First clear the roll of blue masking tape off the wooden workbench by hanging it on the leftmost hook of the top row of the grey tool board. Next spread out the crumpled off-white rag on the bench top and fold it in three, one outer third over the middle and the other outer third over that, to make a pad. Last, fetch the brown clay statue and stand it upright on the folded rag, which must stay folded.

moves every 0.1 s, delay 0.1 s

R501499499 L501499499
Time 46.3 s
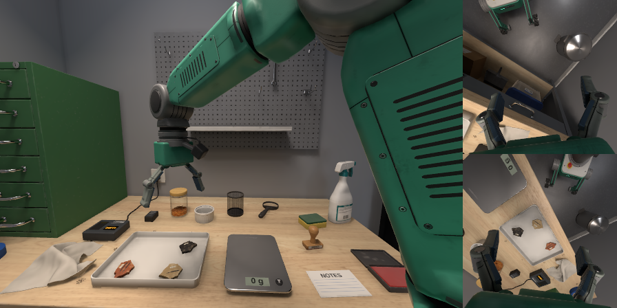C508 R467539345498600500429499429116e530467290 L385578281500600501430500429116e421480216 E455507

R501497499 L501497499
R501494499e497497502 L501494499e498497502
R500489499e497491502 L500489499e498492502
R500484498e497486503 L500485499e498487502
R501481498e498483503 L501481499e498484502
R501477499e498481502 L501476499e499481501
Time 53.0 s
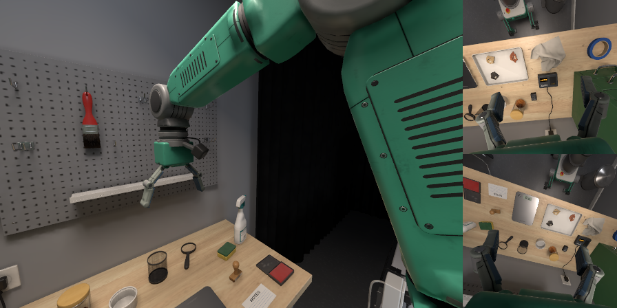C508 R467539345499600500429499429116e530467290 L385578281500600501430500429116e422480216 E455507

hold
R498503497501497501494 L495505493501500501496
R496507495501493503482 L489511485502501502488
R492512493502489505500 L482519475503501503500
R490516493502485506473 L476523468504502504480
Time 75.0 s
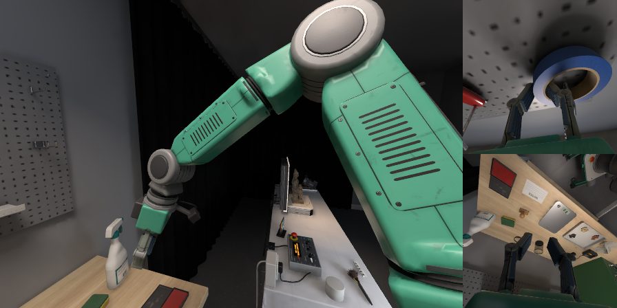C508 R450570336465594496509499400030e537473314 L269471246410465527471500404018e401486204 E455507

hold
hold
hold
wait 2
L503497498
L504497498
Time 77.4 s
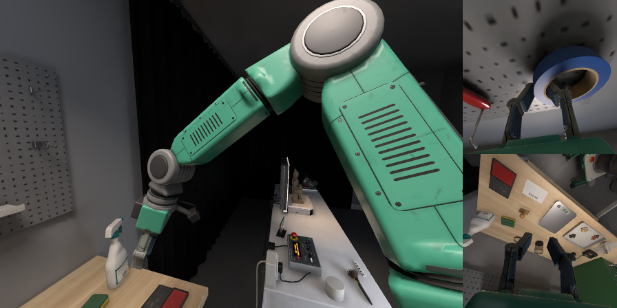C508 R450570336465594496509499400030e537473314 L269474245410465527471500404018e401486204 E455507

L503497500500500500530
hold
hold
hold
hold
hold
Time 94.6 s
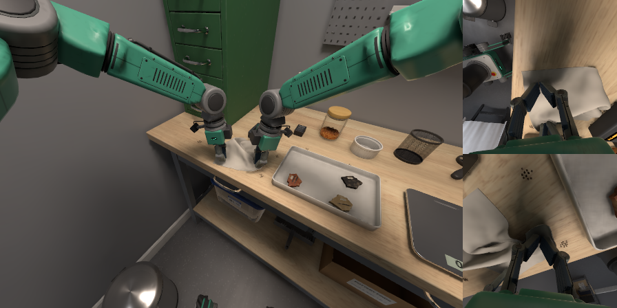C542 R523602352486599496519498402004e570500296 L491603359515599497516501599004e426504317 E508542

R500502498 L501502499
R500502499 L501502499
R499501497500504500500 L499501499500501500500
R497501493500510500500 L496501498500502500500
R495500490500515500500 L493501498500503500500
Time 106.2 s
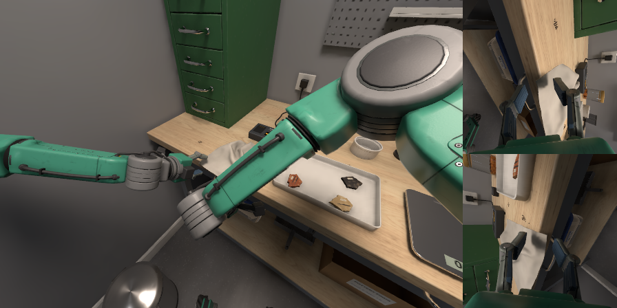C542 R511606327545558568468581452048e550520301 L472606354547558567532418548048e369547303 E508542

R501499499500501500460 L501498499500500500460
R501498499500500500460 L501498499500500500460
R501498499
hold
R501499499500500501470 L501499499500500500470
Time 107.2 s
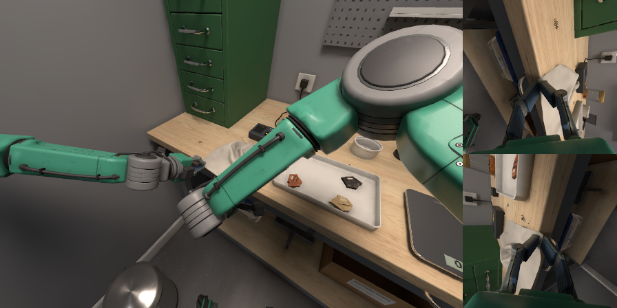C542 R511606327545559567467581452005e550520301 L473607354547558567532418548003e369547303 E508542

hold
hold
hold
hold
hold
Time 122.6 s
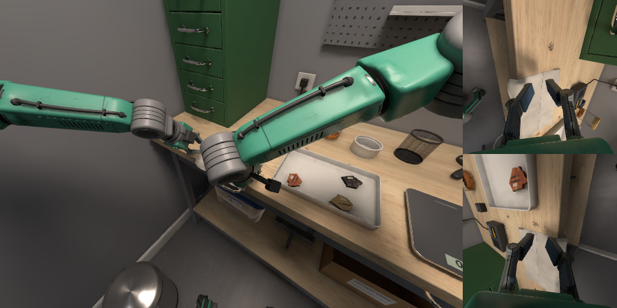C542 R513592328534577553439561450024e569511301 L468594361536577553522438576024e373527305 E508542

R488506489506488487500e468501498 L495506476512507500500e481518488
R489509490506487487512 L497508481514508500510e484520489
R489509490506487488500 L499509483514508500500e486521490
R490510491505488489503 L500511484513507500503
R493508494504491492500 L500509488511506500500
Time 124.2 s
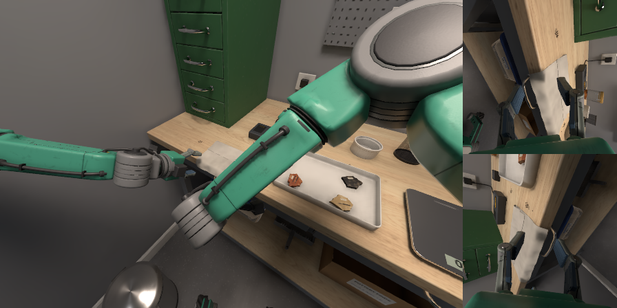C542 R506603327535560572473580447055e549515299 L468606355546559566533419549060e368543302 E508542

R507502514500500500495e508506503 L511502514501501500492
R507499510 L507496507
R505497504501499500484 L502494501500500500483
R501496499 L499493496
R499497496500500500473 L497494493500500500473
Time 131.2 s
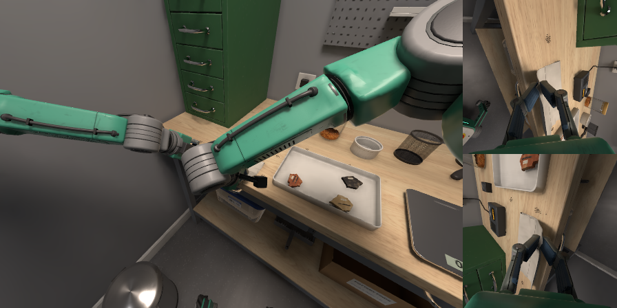C542 R510592334535577554451564441003e567510300 L471594361537576554536435567003e378522307 E508542

R512487517485501511500 L514485515484500510500
R513490518485500511500 L514488516485500511500
R514493518485500511500 L513492516485500511500
R514496518485500511500 L512497516484500511500
R514499518485500511500e522521504 L511501516484500510500
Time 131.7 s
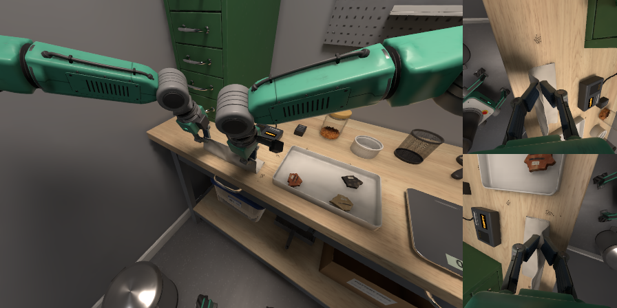C542 R516587344520594529440535428003e583513301 L477588370520593529546465582003e398513315 E508542

R512502517485500511500e517524504 L512504517485500510500
R511506515485500511500e511525504 L513506517485500511500
R510507513485500511500e506525504 L512508514485500511500
R510508512486500510500e503525504 L510508512486499510500
R508511510489500508500 L508510510490499508500
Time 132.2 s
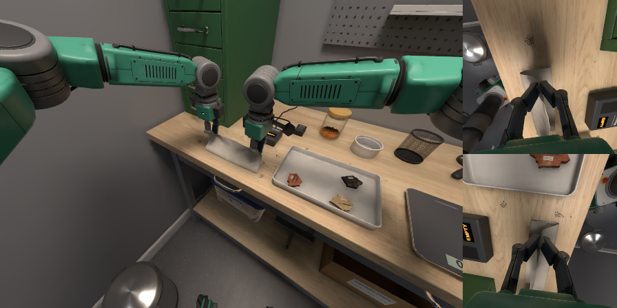C542 R521589352502600504436505423003e588523302 L482591378503600503549495587003e418519321 E508542

R506515508493500505500 L507513508494500505500
R504515506496500503500 L506516505497500503500
R503515504498500502521 L504516503498500502521
R502509501499500501500 L501510501
L500502499500500501500
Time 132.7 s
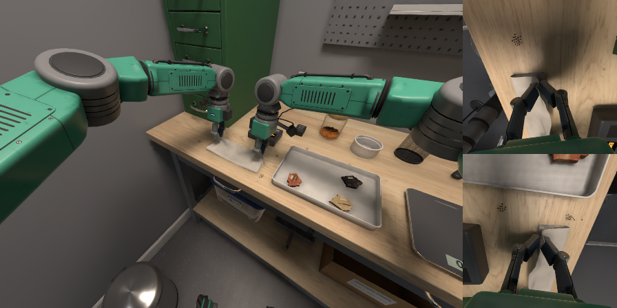C542 R524598357492599491437488423003e587532303 L486599382494599490549511587003e436529323 E508542

L499498498
R500498498
hold
R501498499 L499498500
R505496496 L493495504
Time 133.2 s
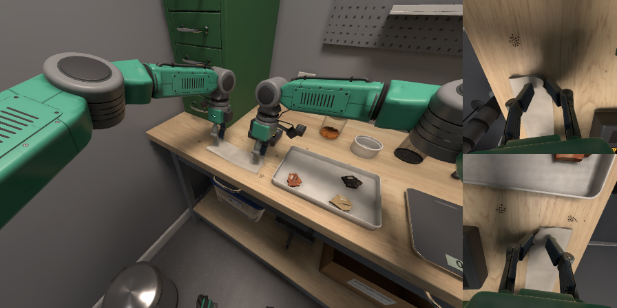C542 R524598357492599491437488423024e588532303 L486600382494599490549512587024e436529323 E508542

R510494492 L486490507
R512491491500501499500 L482476506502497499500
R511488491501502499500 L482463501504493497500e476482499
R508482491501503499500e510494497 L483453494506490496500e466473496
R506477492502504498500e508491497 L484452486506488497500e465469493
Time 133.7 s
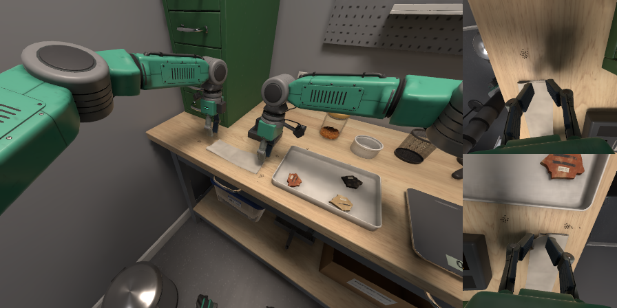C542 R529594353493599492435489424024e595528301 L478589385497600494543507590024e425521322 E508542

R503473490503505498500e505486496 L488459481505485498500e471472491
R503471488503506497500e506483495 L490470479502483499505
R503470487503507497500 L492480478500481499500
R503469488503508498503 L494484478500480499503
R506473485503509498500 L494489476500480500500
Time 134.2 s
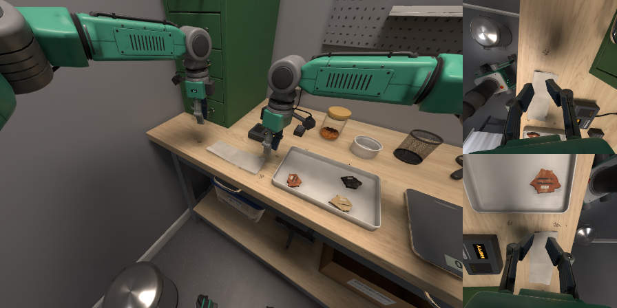C542 R531581349497600498427496432024e599519298 L473573375501600500514500599024e411508316 E508542

R509475484503510499507 L493489475499480501503e486491493
R511479482503510500500 L493489473499480500500e485492492
R512483480503510501508 L493490473500480500500e485490491
R513486480503511501500 L493490473500480500500
R514487481504511501505e519493488 L493490473499481500500
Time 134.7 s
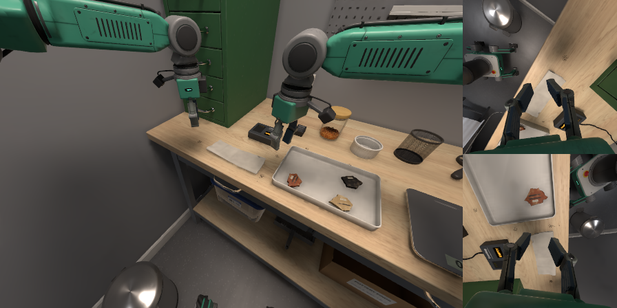C542 R535570340498600505416501446036e609510291 L469568362501600501478499597029e402500311 E508542

R515489481504511501500e520495487 L493490474499481500500
R515489480503511501505e519495486 L493490476499480500503
R516488480503511501500e518494486 L495490475499480500500
R516489480503511501505 L495490473499480500500
R516488480503511501500 L496490473500480501500
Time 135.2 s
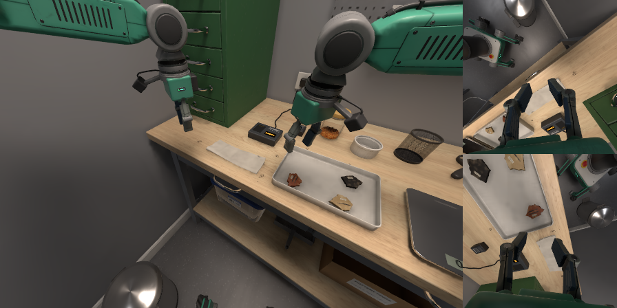C542 R543564330498599512407502464049e620506283 L466563349501600500445500583032e394494304 E508542

R515489478503511501505 L496491473500480501500
R515488477503511501500 L495492473500480500500e491492489
R515488477503512501505 L493492474500480500504
R515487478503512501500 L492491474499481500500
R515487479503511501504 L493489473499481500505
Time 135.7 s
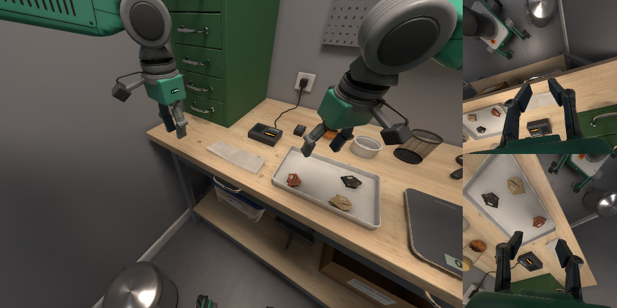C542 R551559319499598519401501485061e629502273 L463559336500600501418500558032e389487297 E508542

R514489480503510501500e515499484 L493490473499480500500
R513490481503510501503 L493490474500480500500
R512492484503509501500 L494491475500481500500e491492487
R511493486502507500500 L494492476500482500500e493494488
R509494489501506500500 L495493481499486500500
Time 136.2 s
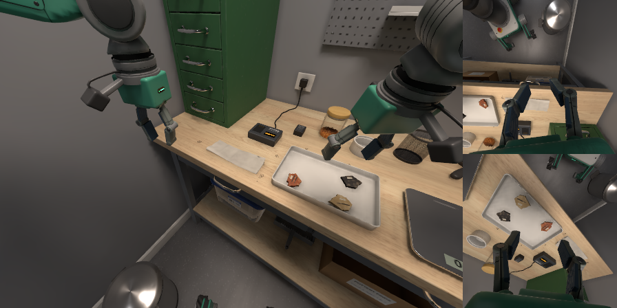C542 R557554311500597525400500502068e635501265 L461556324500600501404500529037e384483290 E508542

R507494491501505500500 L496494487499490500504
L498496493
R501498498500501500505
R500499499500500500500 L500499499500500500500
hold
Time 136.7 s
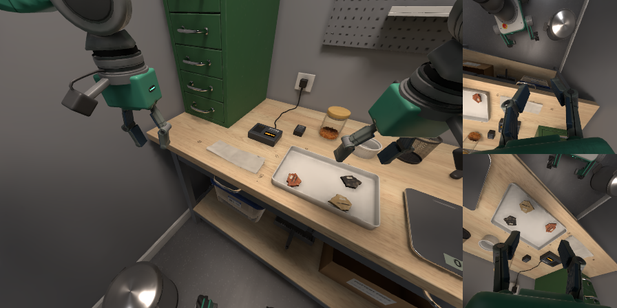C542 R561553308502596526400499509068e637500262 L459554318500600500401500513041e382481286 E508542

hold
R499498499
R499498499500500500497
L500499499500500500503
L500499499500500500503
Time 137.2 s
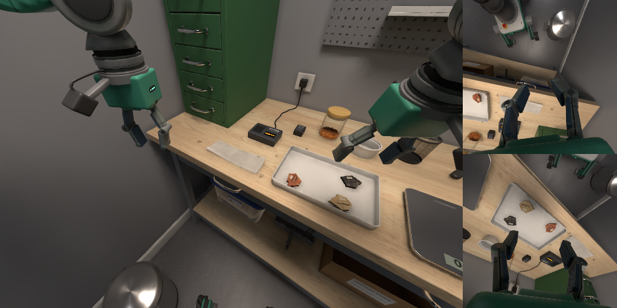C542 R560553308502596526400499508073e637500262 L459554318500600500401500513041e382480286 E508542

R500499499500500500507 L500499499500500500503
L499499499500500500503
L499499499500500500495
R499498499
L498499499
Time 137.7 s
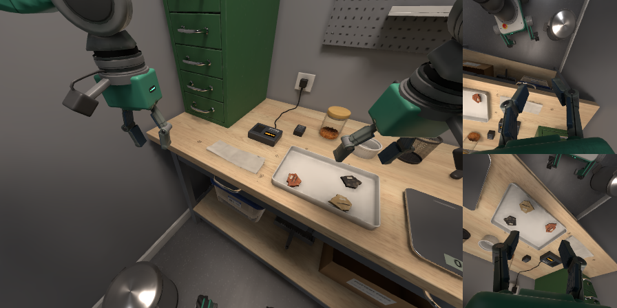C542 R560553308502597526400499508070e637500262 L459554318500600500401500513038e382481286 E508542

hold
hold
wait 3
R500498499 L500497498
R500493499e500497502 L500493498e501495502
R499487499e500490502 L500487499e501489502
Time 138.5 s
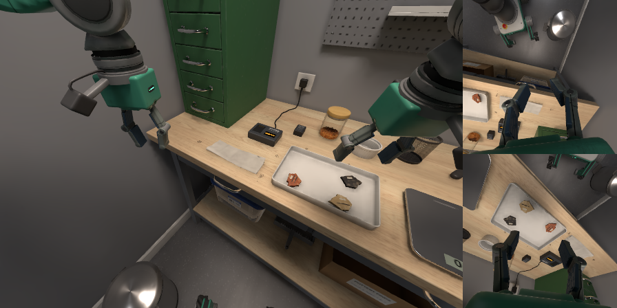C542 R560552308502597526400500508070e637500262 L459553318500600500401500513038e382481286 E508542

R499481499e500483501 L500482499e501483502
R500477499e500480500 L500477499e501480501
R500472499e500477499 L500472499e501478500
R500474499e499478500 L500474499e501478501
R499476499e500479501 L500476498e501479501
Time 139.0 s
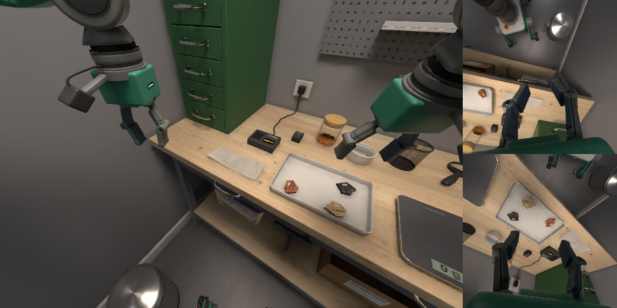C542 R560551308502596526400499508070e637499261 L459552318500600500401500513038e382480285 E508542

R499479499e500481501 L499479499e501480502
R500479499e500481501 L499478499e501480502
R500478498e500480501 L500478499e501479502
R500476498e500479501 L500477499e502479502
R500478499e500479501 L500478499e502479502
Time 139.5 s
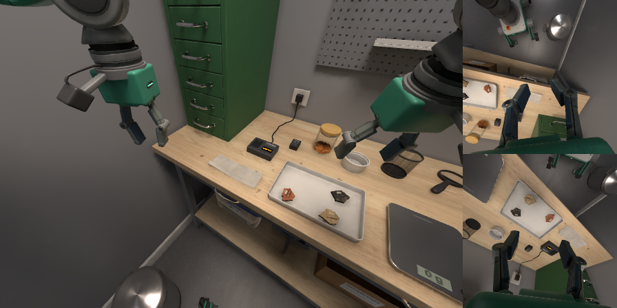C542 R560551308502597526400499508070e637500261 L459552318500600500401500513038e382480285 E508542

R500479499e500480501 L500478498e501480502
R499478499e500480501 L500478498e501480502
R499478499e500480501 L499478499e501480502
R500477499e500479501 L499477499e501479502
R500476499e500479501 L500476499e501478502
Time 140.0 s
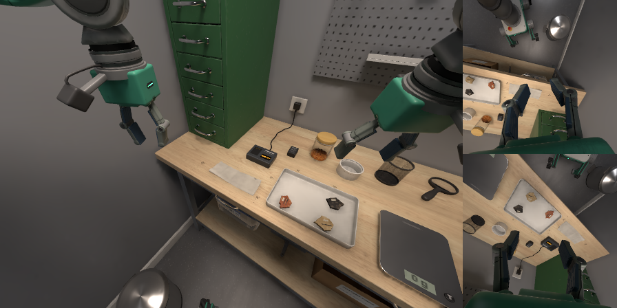C542 R560551308502597526400499508070e637500261 L459552318500600500401500513038e382480285 E508542

R500477498e500479501 L500477499e502478502
R499478498e500479501 L500478499e502479502
R499480499e500480501 L500480498e501480503
R499484499e500483502 L500484498e501482504
R500490499e501490502 L499491499e501489504
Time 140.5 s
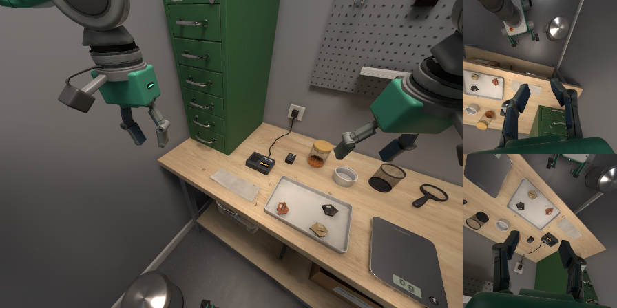C542 R560552308502597526400499508070e637500262 L459553318500600500401500513038e382481286 E508542

hold
hold
hold
L500497498
hold
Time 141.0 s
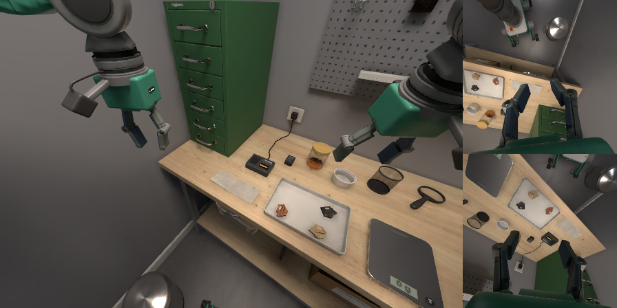C542 R560553308502597526400499508070e637500262 L459554318500600500401500513038e382481286 E508542

B500500499
B500498496
B500496492
B501493488
B501491483
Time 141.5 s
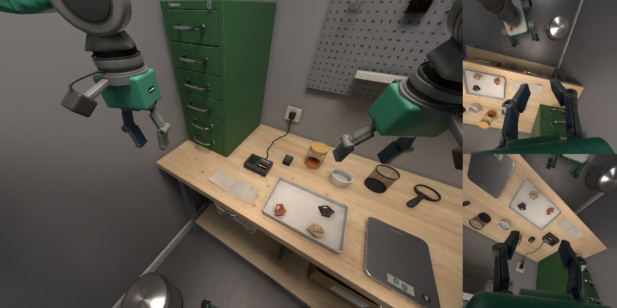C542 R560552308502597526400500508070e638500262 L459554318501600500401501513038e383481286 E508542

B501489478
B501487473
B502485469
B502482465
B501480460
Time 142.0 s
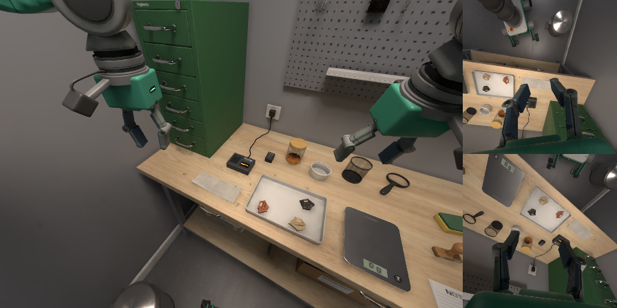C542 R561553308502597526400500508070e638501261 L459554318501600500401501513038e383481286 E508542

R501499498 B501478456
B502477452
B502475448
B502473444
B502470441
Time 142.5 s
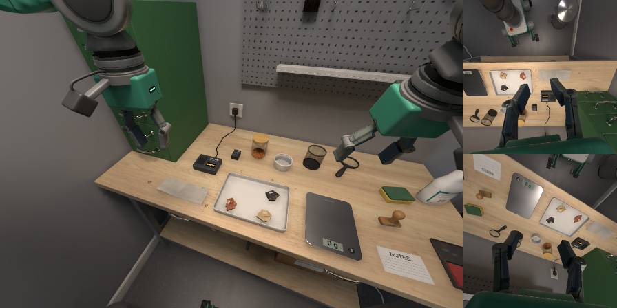C542 R561553308502597526400500508070e638500261 L459554318501600500401501513038e383481286 E508542

B502469437
B502467434
B502466431
B502464428
B502463425
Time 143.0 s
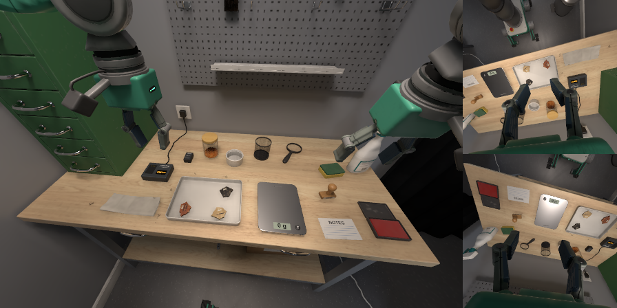C542 R561553307502597526400500508070e638500261 L459554318500600500401500513038e383481285 E508542

B502462423
B502461421
B501460418
B501458416
B502457415
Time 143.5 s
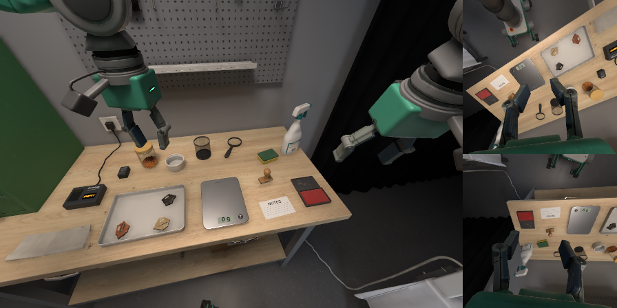C542 R561553307502597526400500508070e638500261 L459554318500600500401501513038e383481285 E508542

B502457414
B502457412
B501456411
B502456410
B502456410
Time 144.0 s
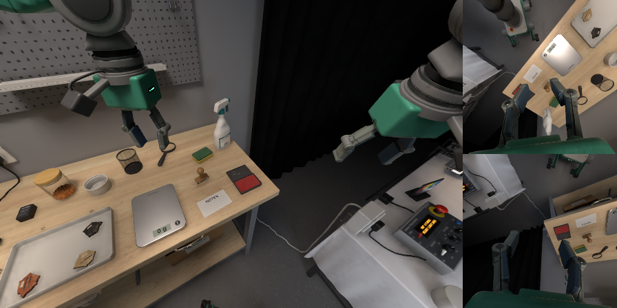C542 R560553307502597526400499508070e638500261 L459554318500600500401500513038e382481285 E508542

B502456410
B501455410
B501455410
B501456411
B502456412
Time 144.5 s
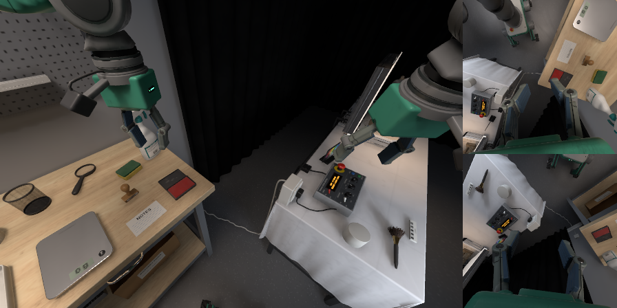C542 R560553307502597526400499508070e634500266 L459554318500600500401500513038e378481281 E508542

B502457413
B502458414
B501459416
B502459418
B502460419
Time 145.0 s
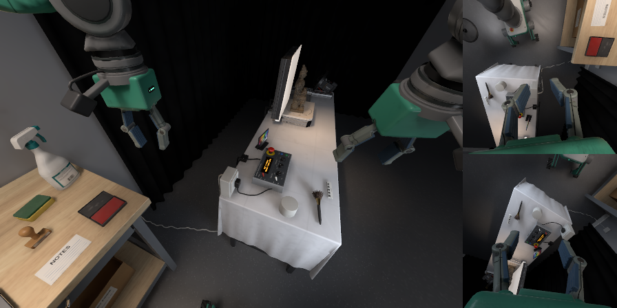C542 R560553307502597526400499508070e637500261 L459554318500600500401500513038e382481285 E508542

B502461421
B501462423
B502463426
B502465429
B502467432
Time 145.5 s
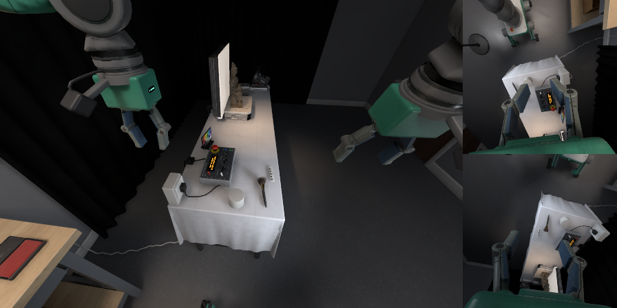C542 R560553307501597526400499508070e637500261 L459554318500600500401500513038e382481285 E508542

B501468435
B502470439
B502472443
B502473446
B502475449
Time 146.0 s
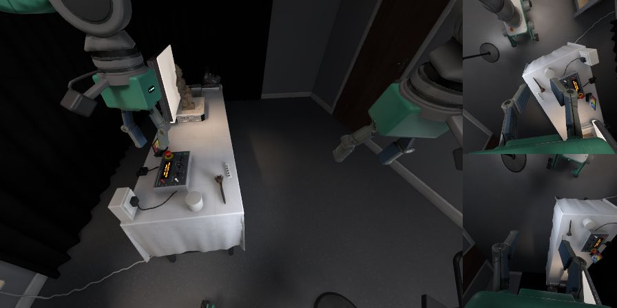C542 R560553308501597526400499508070e637500261 L459554318500600500401500513038e381481286 E508542

B502477453
B501479458
B501481462
B501484466
B501486471
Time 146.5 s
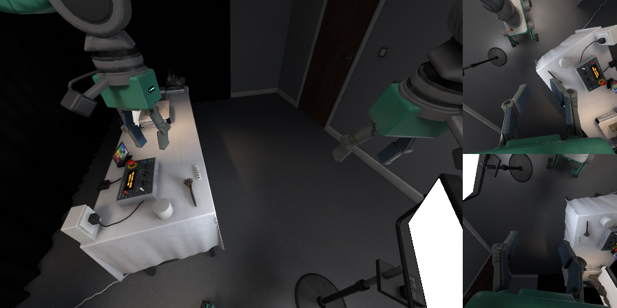C542 R560553308501596526400499508070e636500262 L459554318500600500401500513038e381481286 E508542

B501488476
B501490480
B501492484
B501494489
B501497494
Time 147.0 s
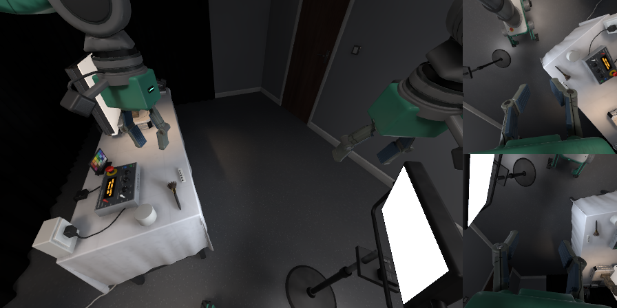C542 R560553308502597526400499508070e636500262 L459554318500600500401500513038e381481286 E508542

hold
hold
hold
hold
hold
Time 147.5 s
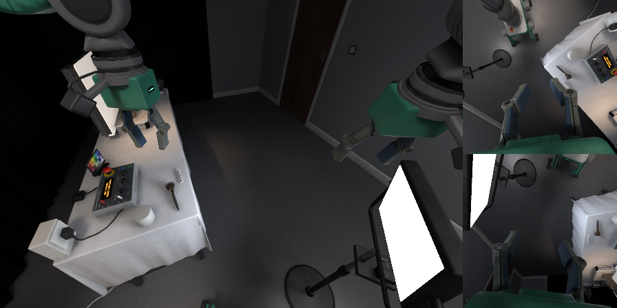C542 R560553308502597526400500508070e637500262 L459554318500600500401500513038e382481286 E508542

hold
B502500499
B511498496
B525496492
B539494488
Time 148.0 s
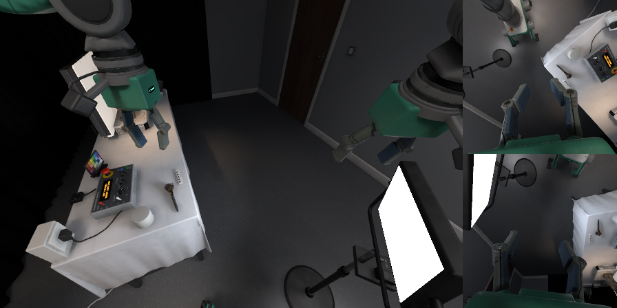C541 R560552308502596527400500508070e638501264 L459554318501600501401501513038e383481288 E508541

B550493485
B557491482
B560490481
B558491482
B552492484
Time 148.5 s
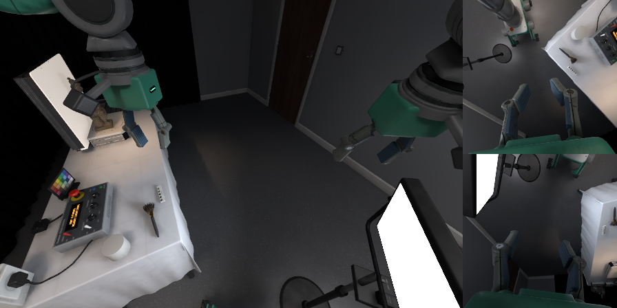C542 R560553308502597526400499508070e637500261 L459554318500600500401500513038e382481285 E508542

B542494486
B529496491
B514498496
B505500499
B505500500
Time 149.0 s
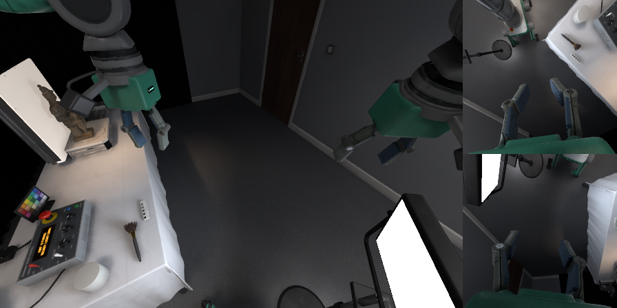C542 R560553307501597526400499508070e636500260 L459554317500600500401500513038e381480284 E508542

B509500500
B514500500
B519500500
B524500500
B529500500
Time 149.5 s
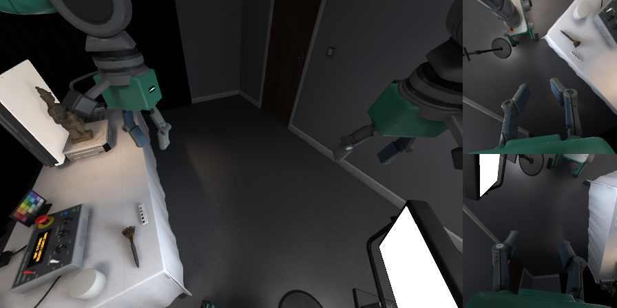C542 R560553308502597526400500508070e637500261 L459554318501600500401500513038e382481285 E508542

B533500500
B537500501
B541500501
B545500500
B549500500
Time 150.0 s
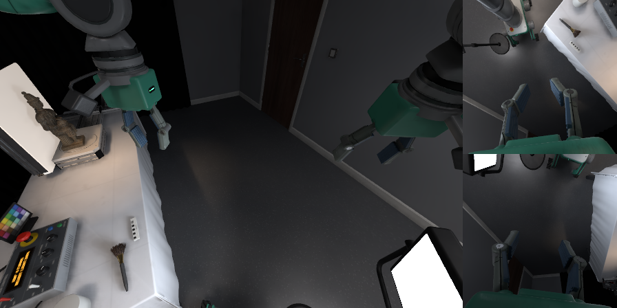C542 R560553308502596526400499508070e637500262 L459554318500600500401500513038e382481286 E508541

B553500501
B556500501
B559500500
B562500500
B565500501
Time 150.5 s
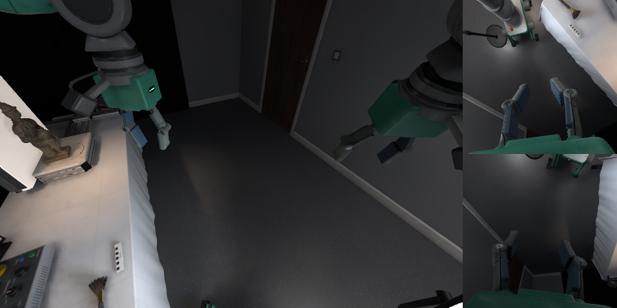C542 R560553308502597526400499508070e637500259 L459554318500600500401500513038e381481283 E508542

B568500501
B570500500
B572500500
B573500501
B575500501
